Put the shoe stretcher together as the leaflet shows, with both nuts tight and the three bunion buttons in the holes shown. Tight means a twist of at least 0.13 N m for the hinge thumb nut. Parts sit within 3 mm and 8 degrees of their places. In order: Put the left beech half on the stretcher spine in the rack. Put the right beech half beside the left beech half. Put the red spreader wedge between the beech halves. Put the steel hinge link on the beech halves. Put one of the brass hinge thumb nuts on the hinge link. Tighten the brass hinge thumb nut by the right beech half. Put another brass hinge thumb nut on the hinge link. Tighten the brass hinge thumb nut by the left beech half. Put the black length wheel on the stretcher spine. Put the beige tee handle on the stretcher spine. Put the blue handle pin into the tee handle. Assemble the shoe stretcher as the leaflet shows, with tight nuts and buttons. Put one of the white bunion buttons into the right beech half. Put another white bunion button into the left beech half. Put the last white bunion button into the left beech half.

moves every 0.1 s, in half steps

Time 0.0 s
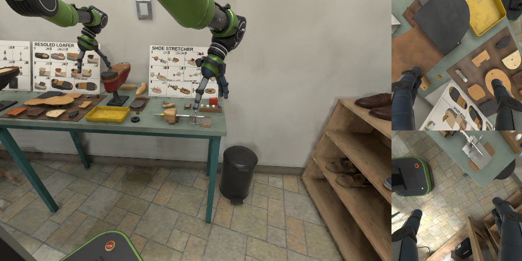C534 R513571400499600499571501570126t500425646i512574647m488574647e483486343 L369571492500600500429500429126t500575645i512426647m488426647e374499420

R498498496t500501500i500499500m500499500 L500498496t500499500i500501500m500501500
R498498496500502500500t500509500i500491500m500491500 L500494496500504500500t500491500i500509500m500509500
R498496496502506499500t500512500i500488500m500488500 L500488496500512500500t500488500i500512500m500512500
R500498496502512499500t500511500i500489500m500489500 L498480496500520500500t500489500i500511500m500511500
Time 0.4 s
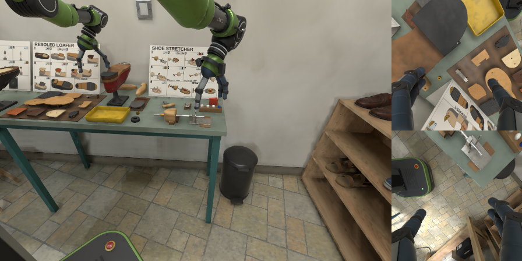C534 R513571400499600500573501569112t500435646i512564647m488564647e483487343 L369570492500600500426500432113t500566646i512436647m488436647e374499419

R499498494502516499500t500510499i500490499m500490499 L497474495500528500500t500489500i500511500m500511500
R499498494502520499500t500511500i500489500m500489500 L498472492500534500500t500489500i500511500m500511500
R499496494502522499500t500511500i500489500m500489500 L499470489502540499500t500489500i500511500m500511500
R499498494504524498500t500512500i500488500m500488500 L499468489502544499500t500489500i500511500m500511500
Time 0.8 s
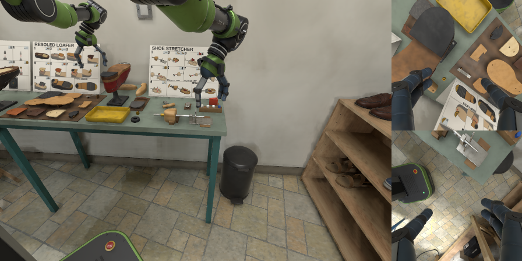C534 R513571400500600501581500559088t500447646i512552647m488552647e483489341 L369565491500600500414500450088t500553646i512448647m488448647e374502415

R502496495504526498500t500511500i500489500m500489500 L501468488501544502500t500489500i500511500m500511500
R501498493504526498500t500511500i500489500m500489500 L504470485501544502500t500489500i500511500m500511500
R500496496502526499500t500511500i500488500m500488500 L509470481501544502500t500489500i500512500m500512500
R500498496504526498500t500512500i500489500m500489500 L516472473500544500500t500489500i500511500m500511500
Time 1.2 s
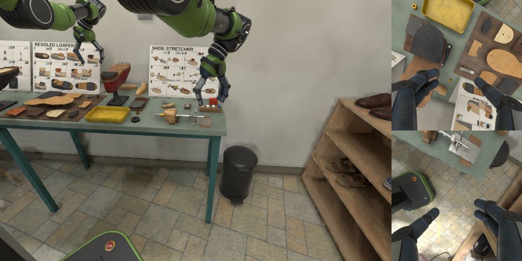C534 R514571400501600502589498545062t500460646i512538647m488538647e482492337 L369560489500600500403500476062t500540646i512461647m488461647e375506408

R499496494504526498500t500505499i500496499m500496499 L525472464500544500500t500492499i500506499m500506499
R498498492504526498500t500515497i500489498m500489498 L533474456500544500500t500497500i500503500m500503500
R499496494503524501500t500503500i500497500m500497500 L538474449500544500500t500492498i500506499m500506499
R499498494503524501500t500512498i500490499m500490499 L544474447500544500500t500484496i500513498m500513498
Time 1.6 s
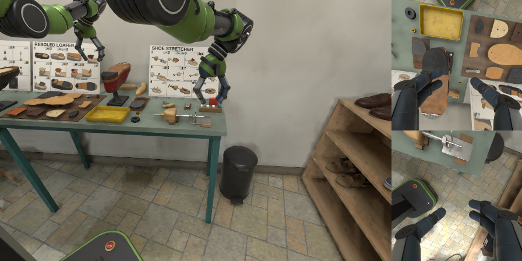C534 R513570400502600504595497530043t500471645i512530646m488530646e481496334 L375555482500600500400500503048t500532645i512468646m488468646e376511398

R502496495504524498500t500496501i500502501m500502501 L546474443500544500500t500495499i500504499m500504499
R499496494504526498500 L548476442500544500500t500505502i500497501m500497501
R500496491504526498500 L549480440500544500500t500510502
R498494490504526500500 L551482439500544500500
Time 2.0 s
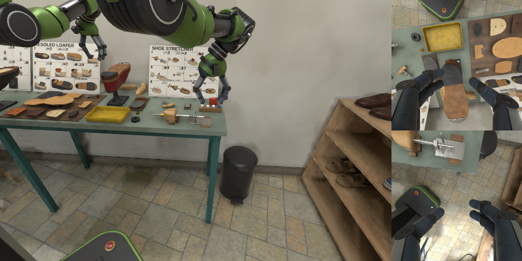C534 R514570399504600505599496515047t500468645i512532647m488532647e479499330 L384552472499600500405499530048t500533645i512468647m488468647e376515387

R496492486504524500500 L550484442499544498500
R496490486504524500500 L549486444499544498500
R495490485504526500500 L548488447499544498500
R494488483504526500500 L546490448500544500500
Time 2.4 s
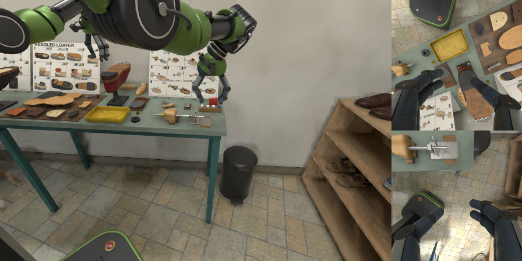C534 R513568397505600507600496499048t500467645i512532647m488532647e477503325 L393549462500600500417500555050t500534645i512467647m488467647e375517377

R493488481504526498500 L546490448500544500500
R493488479504524498500 L548492447500544500500
R491486480504524500500 L553494447499544498500
R491484480504524500500 L553494447499544498500
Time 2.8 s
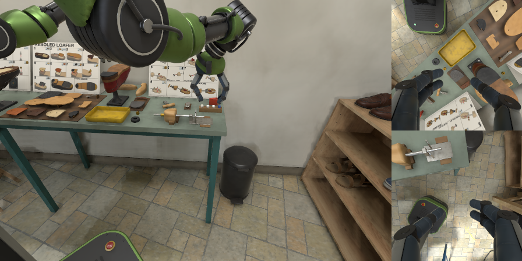C534 R512566394506599508598495483048t500467645i512532647m488532647e473507319 L402548453500600500435500576050t500534645i512467647m488467647e372518369

R491486480504526500500 L554494446499544498500
R491486480504526498500 L554492444500544500500
R490486478504526498500 L551492443500544500500
R490486478504524498500 L552494445499544498500
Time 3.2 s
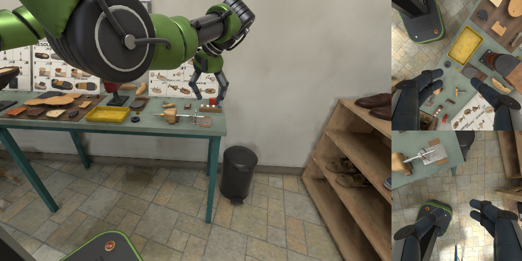C534 R510564391508599509594495468048t500467645i512532647m488532647e469511313 L412547443499600500458499591050t500534645i512467647m488467647e369518363

R490486478502524499500 L550494446499544498500
R489484481501526497500 L548494447499544498500
R488484479501526497500 L548494447499544498500
R487484477503526497500 L549494449499544498500
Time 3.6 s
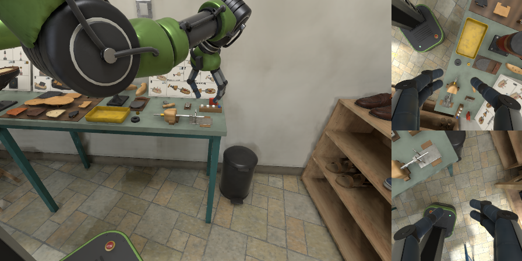C534 R509561388511599509588494453048t500467645i512532647m488532647e465513308 L421546434500600500485500599050t500534645i512467647m488467647e366518359

R487482477503524497500 L549496449499544498500
R486482475503524497500 L549496449499544498500
R486480474501524497500 L548494451499544498500
R484480470501526497500 L551494452499546498500
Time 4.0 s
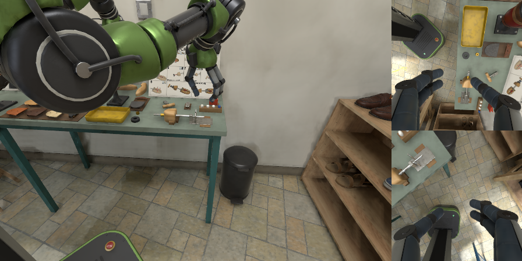C534 R506558383514599508580493440048t500467645i512532647m488532647e461515302 L430545425500600500512500599050t500534645i512467647m488467647e363518358

R484478470501526497500 L551496452500544500500
R483478473503526497500 L551496452500544500500
R483478473503526497500 L549496453499544498500
R482476471501526497500 L548496456499544498500
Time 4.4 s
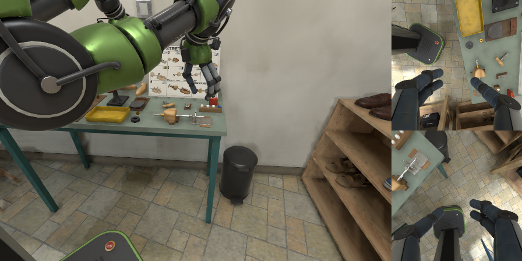C534 R504554379517598507569493428048t500467645i512532647m488532647e456517296 L439545417500600500539500592050t500534645i512467647m488467647e363518359

R481474469501524497500 L548498456499544498500
R479476470501524497500 L547498458499542498500
R480478472501522497500 L543498460499540498500
R485480476501518497500 L537498465499534498500
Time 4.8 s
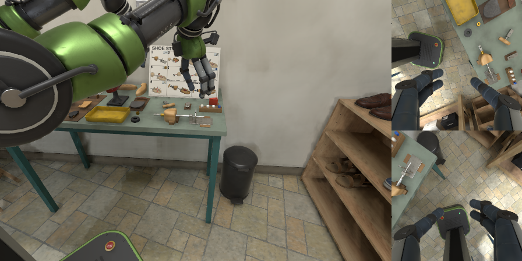C534 R501550374520598505557492418048t500467645i512532647m488532647e451518290 L448545410500600500562500579050t500534645i512467647m488467647e364518360

R486484480501514497500 L529498471500528500500
R491490486501510497500 L518498481500518500500
R494494492 L508498490
hold
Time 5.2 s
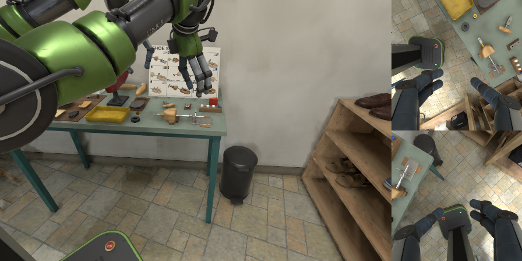C534 R499548371521598504553492415048t500467645i512532647m488532647e449518287 L451545407500600500569500572050t500534645i512467647m488467647e365518361

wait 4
L497498497
R497498497
hold
hold
hold
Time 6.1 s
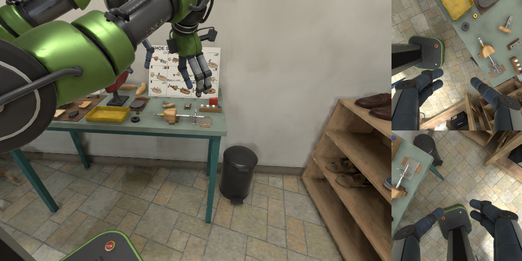C534 R499548371521598504553492415048t500467645i512532647m488532647e449518287 L451544407500600500569500572050t500534645i512467647m488467647e365518361

B501500501
B505503507
B512509517
B521516529
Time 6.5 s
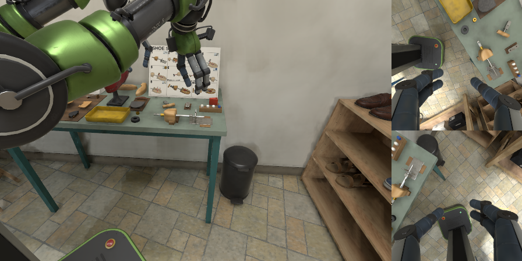C534 R498548377521598505555493417048t500467645i512532647m488532647e450518291 L448544411500600501567500574050t500534645i512467647m488467647e364518363

B529521541
B535527551
B541532560
B546536567
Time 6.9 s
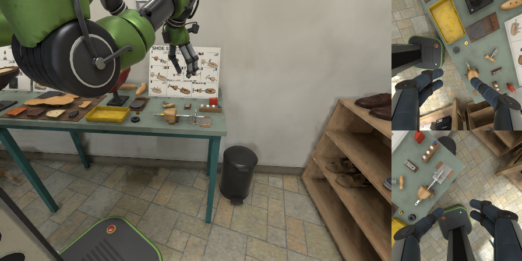C534 R488548415520598508568492427048t500467645i512532647m488532647e454518318 L434544440500600500554500584050t500534645i512467647m488467647e359518376

B549539573
B551541577
B553542578
B553542578
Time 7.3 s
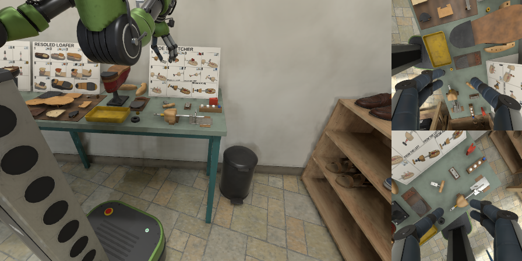C534 R464548462517598512583492445048t500467645i512532647m488532647e453518359 L405544475500600500533500594050t500534645i512467647m488467647e347518394

B551542576
B548539573
B545536567
B541531560
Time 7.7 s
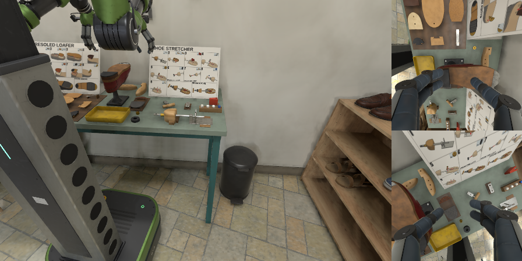C534 R431548500515598515593492463048t500467645i512532647m488532647e443518398 L371545500500600500513500599050t500534645i512467647m488467647e332518409

B535526550
B527521540
B520515529
B512509518
